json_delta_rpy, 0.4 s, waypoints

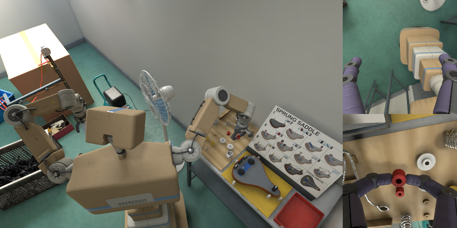R 245 -635 69, 0 0 -100, -35 94 0, 16, tips 0 -18 130, 0 14 131. L 331 238 264, 0 0 -100, 0 -100 0, 126, tips 0 75 146, 0 -74 147. Base. Camera -414 -197 1203, 63 -3 -77, -13 -99 -7

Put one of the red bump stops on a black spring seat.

{"right": {"position": {"x": -123.9, "y": -15.0, "z": 75.5}, "rotation": {"roll": 0.4, "pitch": 0.3, "yaw": 9.0}, "grip": 0.01, "thumb": {"thumb_x": 0.0, "thumb_y": 4.0, "thumb_z": -1.4}, "index": {"index_x": 0.0, "index_y": -7.1, "index_z": -3.0}}, "left": {"position": {"x": -0.1, "y": -0.3, "z": 0.1}, "rotation": {"roll": -0.1, "pitch": 0.0, "yaw": 0.0}}, "base": {"forward": 0.0, "left": 0.1, "turn_left": 0.0}}
